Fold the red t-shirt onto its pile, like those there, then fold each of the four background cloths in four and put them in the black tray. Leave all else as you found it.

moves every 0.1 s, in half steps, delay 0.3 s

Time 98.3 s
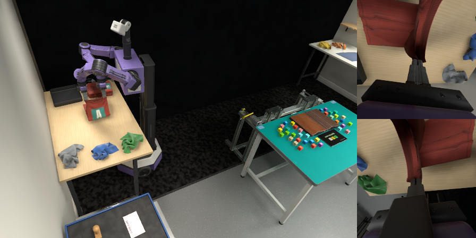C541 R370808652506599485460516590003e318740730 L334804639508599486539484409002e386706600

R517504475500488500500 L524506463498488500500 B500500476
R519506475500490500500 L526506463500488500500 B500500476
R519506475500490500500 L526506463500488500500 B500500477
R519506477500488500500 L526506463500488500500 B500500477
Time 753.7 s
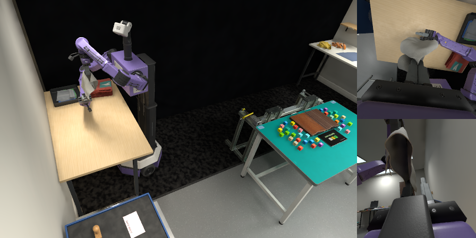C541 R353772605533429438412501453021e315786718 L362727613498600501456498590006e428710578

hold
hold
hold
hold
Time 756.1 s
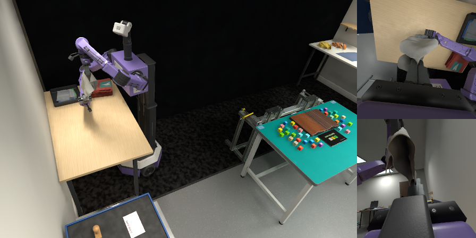C541 R353772605533429438412501453002e315786718 L362727613498600501456498590006e428710578

hold
hold
hold
hold
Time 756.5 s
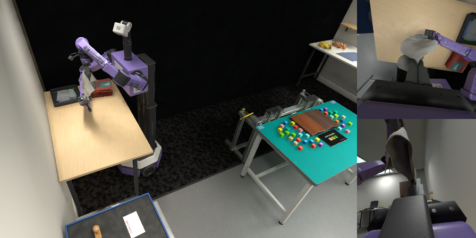C541 R353772605533429438412501453002e315786718 L362727613498600501456498590006e428710578

hold
hold
hold
hold
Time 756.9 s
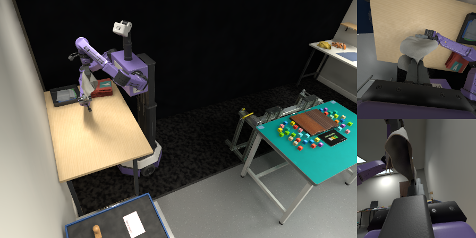C541 R353772605533429438412501453002e315786718 L362727613498600501456498590006e428710578

hold
hold
hold
hold
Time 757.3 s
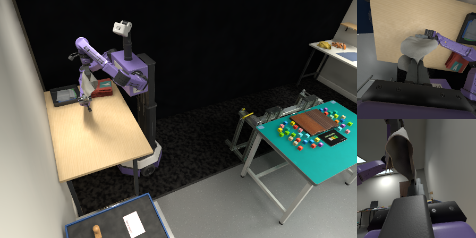C541 R353772605533429438412501453002e315786718 L362727613498600501456498590006e428710578

hold
hold
hold
R500504502506500502500 L502506498
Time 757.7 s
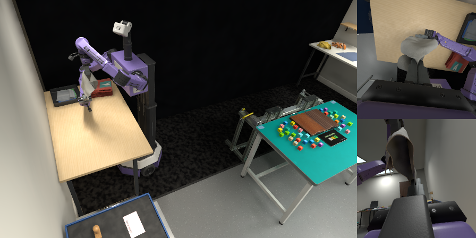C541 R353772605533429438412501453002e315786718 L362727613498600501456498590006e428710578

R500502502512500505500 L504506494
R500500506520500509500 L507506488
R502498506525500513500 L509506484500502500500
R502498508531500518500 L511508481
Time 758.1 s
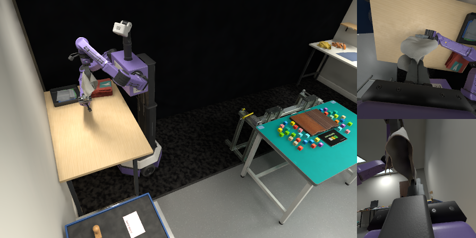C541 R353772605534431436412501453002e314785720 L362727613498600501456498590006e428710578

R500496508535500520500 L513510477498504500500
R498496510537500520500 L515512475
R497496512539500522500 L515514475500504500500
R499496512539498522500e478416543 L515514477
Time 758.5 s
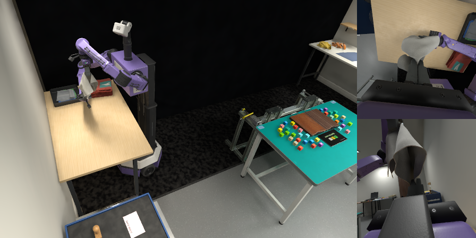C541 R353771606539447425412502453002e309777727 L363727609498600501457498590006e431710576

R499494514539498522500e484416537 L513516479500504498500
R497494514539500520500e488412537 L511516481
R497494516539500520500e494414532 L509518480500504500500
R497494516539500520500e499404528 L509518484500504500500
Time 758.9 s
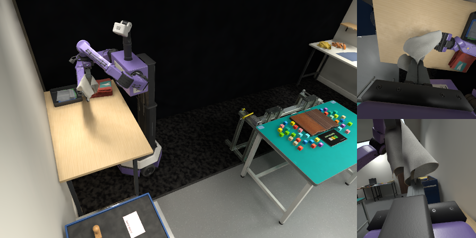C541 R353770608544471415412502453002e306763734 L366729605498600501459498591006e434712574

R497494516539500522500e505394520 L509518484500504500500
R497494516539500522500e513380513 L509518486500504500500
R497492516539500522500e526364503 L507518488500504500500
R497492516539498522500e540348496 L506520490500504500500
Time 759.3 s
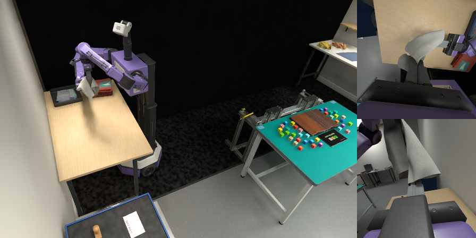C541 R353768611546497411411502454002e305747740 L367731602498600501461498592006e437713573

R495492518539500522500e561336487 L506522490500506500500
R493492520539500522500e583334482 L506524490
R493492522539500522500e603338477 L506526490500506500500
R491490522541500522500e620352472 L506528490500506500500
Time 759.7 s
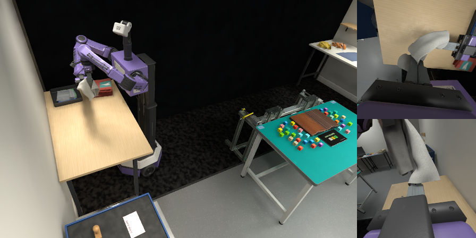C541 R352767614545523414411502454002e311722740 L368734600498600501463498593006e438715571

R491488524541500522500e630370468 L506530490500506500500
R491488526541500522500e634392465 L506532492500506500500
R491488526539498522500e632412465 L506534492
R491488526539498522500 L506534494500506500500
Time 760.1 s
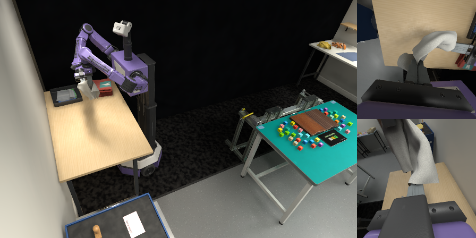C541 R350765618540548422411502455002e330697735 L369738598499600501467498594006e440717570

R493490528541498522500 L504536494500506500500
R493490530541498520500e575472478 L502538494500508500500
R493490530541498520500e534488494 L502538494500506500500
R493492530537498518500e508498500 L502536498500506502500
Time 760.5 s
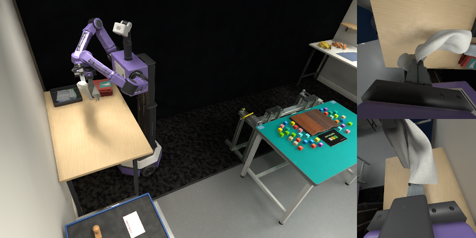C541 R348762623533570436411501455002e352683730 L371743597499600502470498595006e441720568

R493494528533498518500e504500498 L500534500500506500500
R495496522527498513500e502500496 L502528500
R497496516521498511500e502500494 L502522498500504500500
R500500510 L502516498
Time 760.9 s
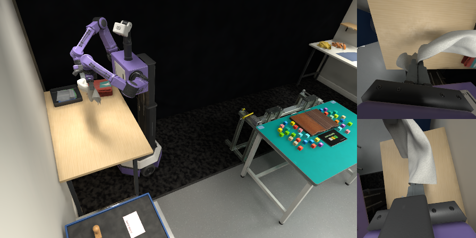C541 R346760629525585454411501455002e356682729 L371748596498600502474498596006e443723566

hold
hold
hold
L500506502
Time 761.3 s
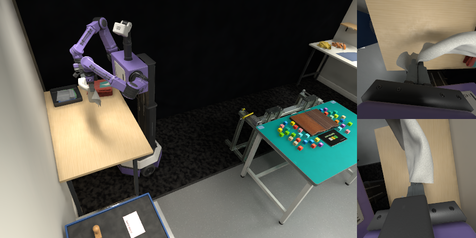C541 R346759631520591463411501454002e357682728 L371750596498600502475498597006e443725566

R500506500
hold
hold
hold
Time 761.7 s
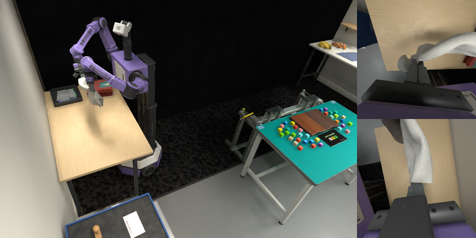C541 R346759632521590463411501454002e357682728 L371750596498600502475498597006e443725566

hold
hold
hold
hold
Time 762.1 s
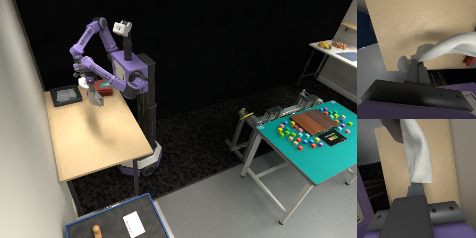C541 R346759632521590463411501454002e357682728 L371751596498600502475498597006e443725566

hold
hold
hold
hold
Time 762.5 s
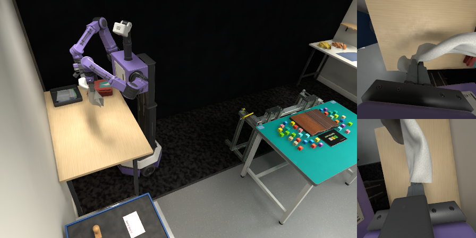C541 R346759632521590463411501454002e357682728 L371751596498600502475498597006e443725566

hold
hold
hold
hold
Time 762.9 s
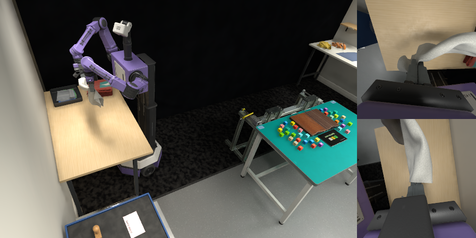C541 R346759632521590463411501454002e357682728 L371751596498600502475498597006e443725566

hold
hold
hold
hold
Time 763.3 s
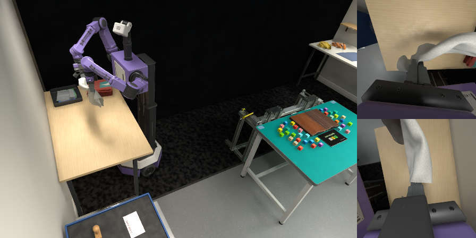C541 R346759632521590463411501454002e357682728 L371751596498600502475498597006e443725566

hold
hold
hold
hold
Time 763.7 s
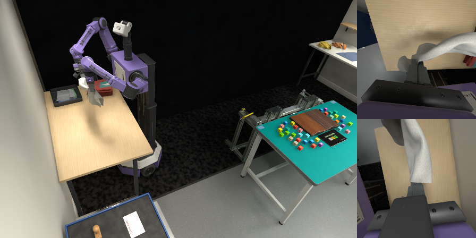C541 R346759632521590463411501454002e357682728 L371751596498600502475498597006e443725566

hold
hold
hold
hold
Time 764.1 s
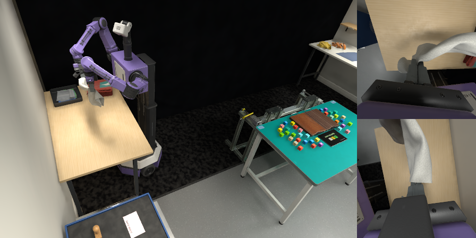C541 R346759632521590463411501454002e357682728 L371751596498600502475498597006e443725566

L500506500500500500530
hold
hold
hold
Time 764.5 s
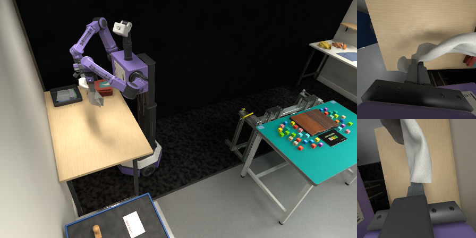C541 R346759632521590463411501454002e357682728 L371751596498600502475498597015e443725566

hold
hold
hold
hold
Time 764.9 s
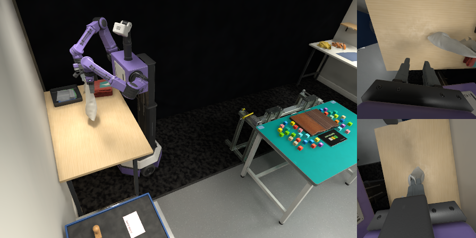C541 R346759632521590463411501454002e357682728 L371751596498600502475498597036e443725566

hold
hold
hold
R500504502504506500500e502500498 L502510498498504504500
